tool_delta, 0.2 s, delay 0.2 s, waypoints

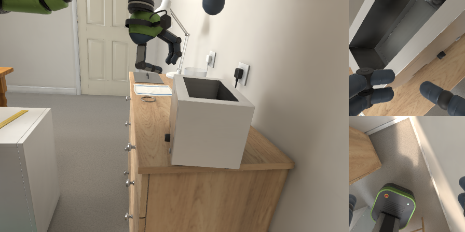R 23 -25 132, 9 100 -1, -9 0 -100, 126, tips 0 -75 146, 12 74 147, -12 74 147. L -8 111 602, 51 84 19, -61 51 -60, 28, tips 0 23 130, 12 -22 131, -12 -22 131. Camera 333, 4 37 93, 99 -11 0

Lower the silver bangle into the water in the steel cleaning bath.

R500500500 L378424527510496548494t500497500i500503501m500503501
